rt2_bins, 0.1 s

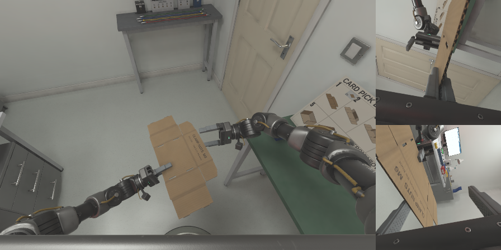R 531 -69 973, -13 98 -16, -1 16 99, 110. L 435 81 893, 44 -89 15, 1 -17 -99, 2. Base. Head 0 53. Camera 124 0 1618, 60 0 -80, 0 -100 0

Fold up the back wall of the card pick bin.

0 126 130 137 129 129 128 0 128 125 128 130 128 129 254 128 128 128 128 128
